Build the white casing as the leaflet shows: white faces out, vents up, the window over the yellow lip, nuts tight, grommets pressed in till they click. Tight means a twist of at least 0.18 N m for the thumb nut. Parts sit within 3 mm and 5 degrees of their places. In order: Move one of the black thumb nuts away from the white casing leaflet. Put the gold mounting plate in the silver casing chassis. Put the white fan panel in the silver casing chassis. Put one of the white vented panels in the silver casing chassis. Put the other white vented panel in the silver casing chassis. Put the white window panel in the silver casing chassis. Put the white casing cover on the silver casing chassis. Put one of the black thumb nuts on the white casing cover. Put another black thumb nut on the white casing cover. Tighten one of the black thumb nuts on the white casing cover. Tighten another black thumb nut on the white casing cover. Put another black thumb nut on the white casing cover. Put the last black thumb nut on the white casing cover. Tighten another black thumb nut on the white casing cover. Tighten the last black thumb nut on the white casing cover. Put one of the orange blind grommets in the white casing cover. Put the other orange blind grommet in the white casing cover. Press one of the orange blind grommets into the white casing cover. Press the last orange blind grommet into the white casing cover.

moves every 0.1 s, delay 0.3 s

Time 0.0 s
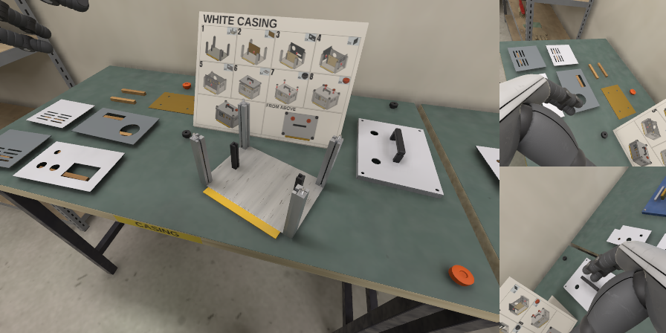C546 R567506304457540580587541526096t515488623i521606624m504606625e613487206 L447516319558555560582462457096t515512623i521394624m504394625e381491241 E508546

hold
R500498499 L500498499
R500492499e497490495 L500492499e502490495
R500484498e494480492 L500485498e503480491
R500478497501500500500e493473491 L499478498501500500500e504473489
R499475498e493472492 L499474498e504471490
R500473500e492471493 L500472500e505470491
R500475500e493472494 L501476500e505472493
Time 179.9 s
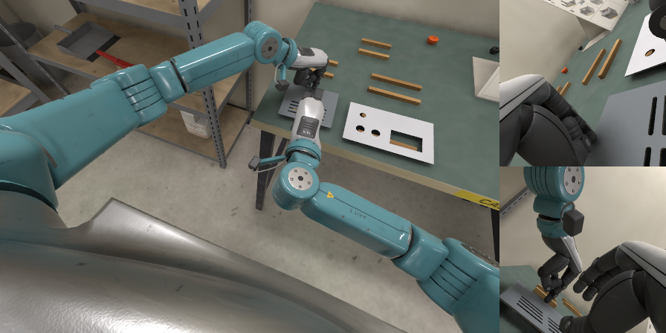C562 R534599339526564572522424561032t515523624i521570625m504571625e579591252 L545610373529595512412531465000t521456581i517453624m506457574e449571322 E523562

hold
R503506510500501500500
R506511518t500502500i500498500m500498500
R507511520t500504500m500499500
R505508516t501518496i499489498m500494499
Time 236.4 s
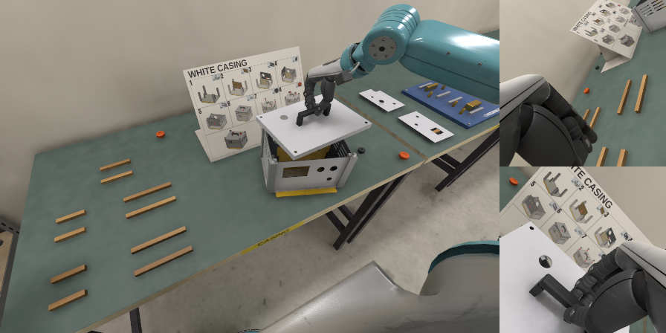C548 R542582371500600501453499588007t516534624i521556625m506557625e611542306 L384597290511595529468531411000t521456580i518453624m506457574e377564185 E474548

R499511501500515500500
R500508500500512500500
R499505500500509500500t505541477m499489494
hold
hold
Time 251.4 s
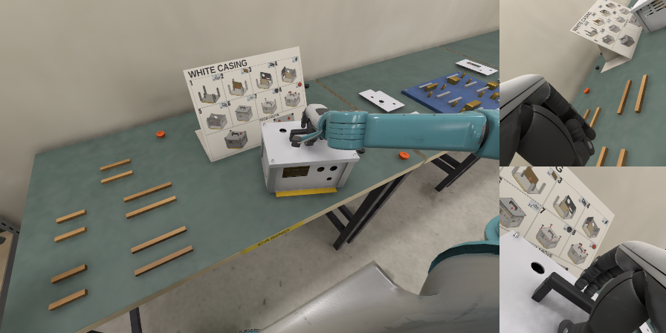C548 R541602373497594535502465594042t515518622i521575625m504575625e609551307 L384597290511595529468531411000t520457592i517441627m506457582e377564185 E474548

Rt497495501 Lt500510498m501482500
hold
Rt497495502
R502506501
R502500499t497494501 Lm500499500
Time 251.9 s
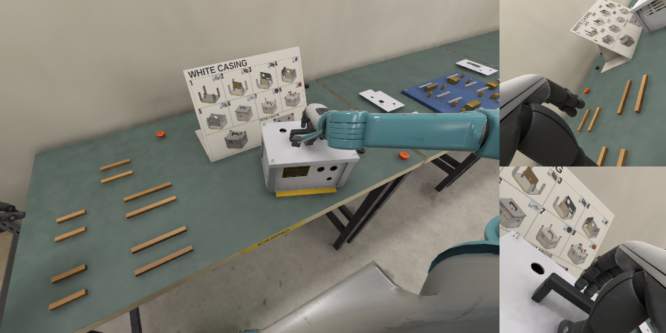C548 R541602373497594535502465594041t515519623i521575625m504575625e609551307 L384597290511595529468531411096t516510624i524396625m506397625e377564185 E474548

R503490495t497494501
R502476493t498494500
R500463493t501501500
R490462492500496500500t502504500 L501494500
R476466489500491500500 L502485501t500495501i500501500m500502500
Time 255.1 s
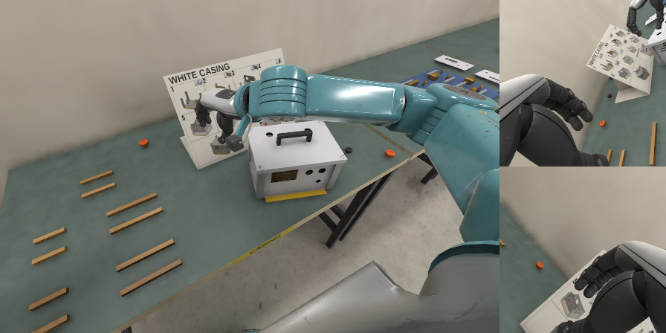C548 R479580348475594524432465565043t514517625i521575625m504575625e581555326 L390560293511595529468531411042t515482624i524425625m506425625e373556196 E474548

R500501501 B539479425
L500500500 B540478423
B539477422
B539477423
B537479426
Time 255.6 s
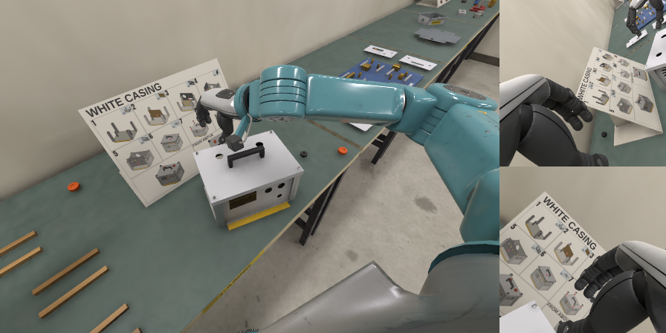C548 R480580348475594524432465565043t514517625i521575625m504575625e581555326 L390560293511595529468531411042t515482624i524425625m506425625e373556196 E474548

B535481432
B532482438
B528485446
B523488454
B518490464
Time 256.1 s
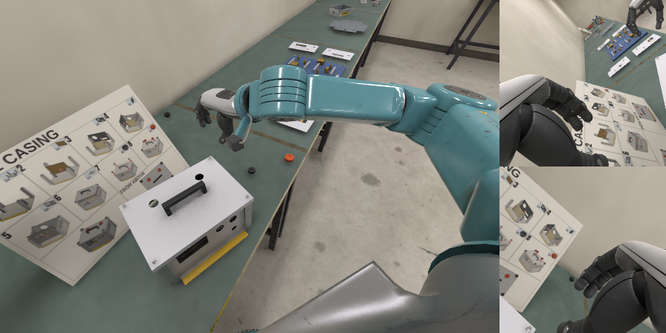C548 R479580348475594524432466565043t514517625i521575625m504575625e581555325 L390560293511595529468531410042t515482624i524425625m506425625e373556195 E474548

B513493476
B507497488
hold
hold
hold
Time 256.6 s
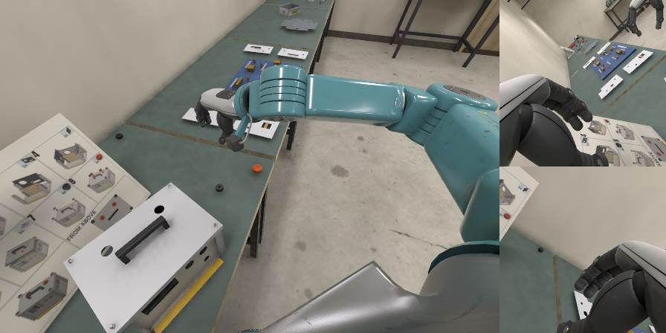C548 R479580348475594524432465565043t514517625i521575625m504575625e581555325 L390560293511595529468531410042t515482624i524425625m506425625e373556195 E474548

hold
hold
hold
hold
E507500
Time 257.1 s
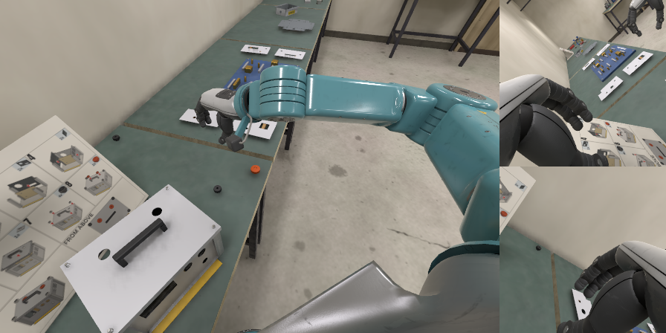C548 R479580348475594524432465565043t514517625i521575625m504575625e581555326 L390560293511595529468531411042t515482624i524425625m506425625e373556195 E474548

E529500
E561499
E595499
E620498
E633498
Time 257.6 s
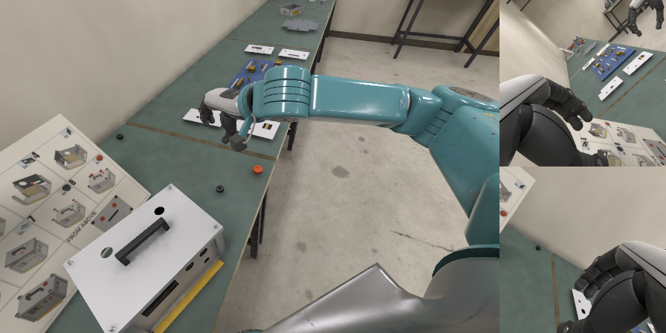C548 R484580349476594525434465567043t514517625i521575625m504575625e584555323 L392560296512595529465531412042t515482624i524425625m506425625e372556200 E476548

E632498
E616498
E587498
E552499
hold
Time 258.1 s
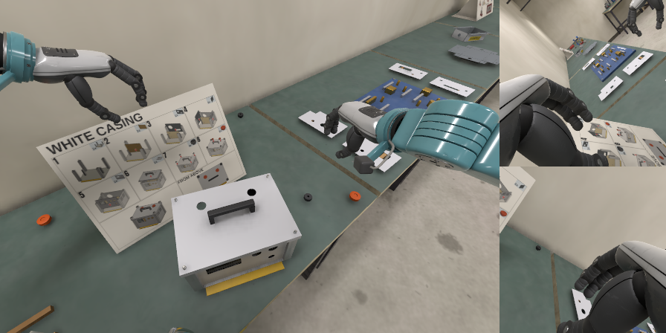C548 R554580337494594534484465593043t514517625i521575625m504575625e622555258 L449560346526595517421531448042t515482624i524425625m506425625e377556278 E510548

hold
hold
hold
hold
hold
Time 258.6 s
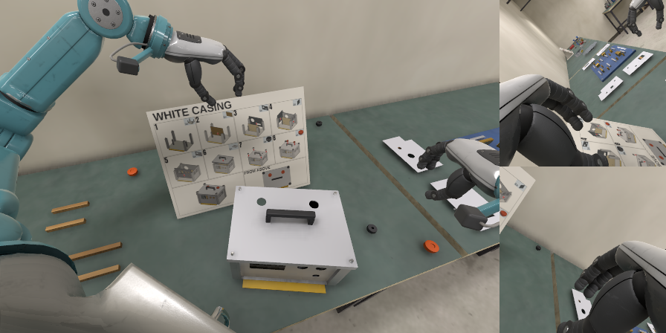C548 R584580315505594534513465593043t514517625i521575625m504575625e625555220 L487560356530595508409531474042t515482624i524425625m506425625e398556313 E528548

L490501508499500502500
L478503517499500504500
L468504524498499506500
L463505528498499508500
L460505531498500509500
L459506532498500509500
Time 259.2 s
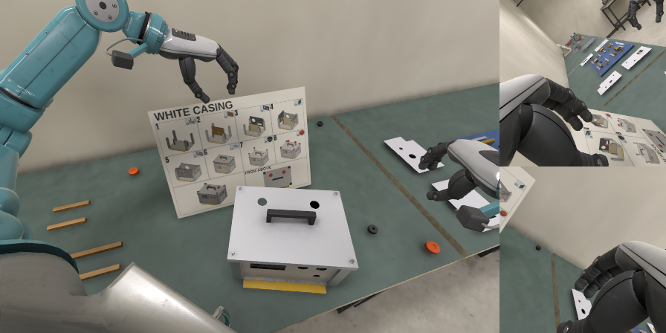C548 R584580315505594534513465593043t514517625i521575625m504575625e625555219 L481561360526596507407527474042t515482624i524425625m506425625e398556313 E528548

L459507532498499509500
L460508531498499509500
L462514530498499509500
L466523528498499509500
L474535523498500507500
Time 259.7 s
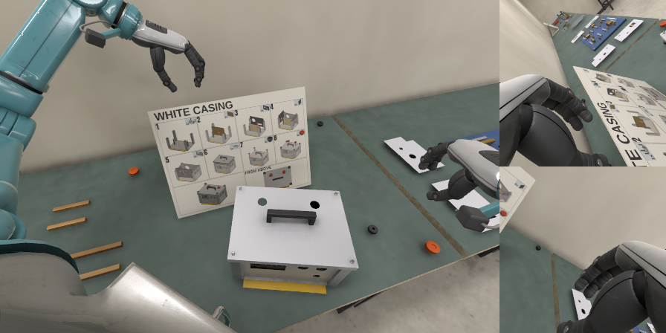C548 R585580315505594534513465593043t514517625i521575625m504575625e625555219 L459564377512599503405512472042t515482624i524425625m506425625e400553316 E528548

L483544517499500505500
L492550511
L499553506
L502553504
L502553503
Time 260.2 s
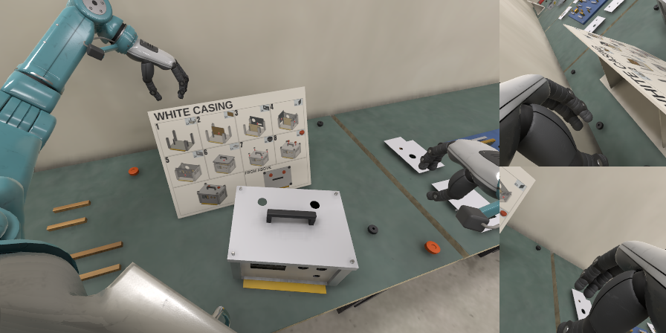C548 R585580315505594534513465593043t514517625i521575625m504575625e625555219 L445581388501600500404501472042t515482624i524425625m506425625e405554320 E528548

L503553503
L502552503e508516498
L502549503e510514500
L502545503
L502536502
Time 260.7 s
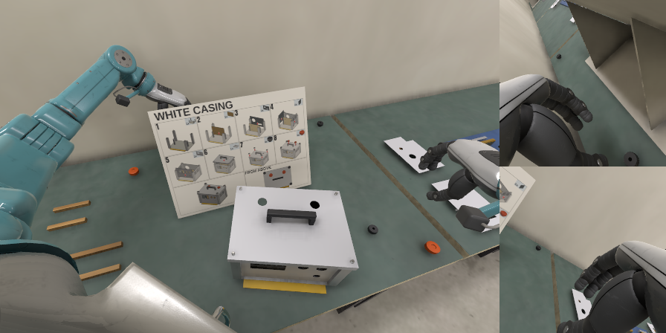C548 R585580315505594534513465593043t514517625i521575625m504575625e625555219 L446609390500600500404500472042t515482624i524425625m506425625e408564318 E528548

L502524501
L501511500
L500504500
hold
hold
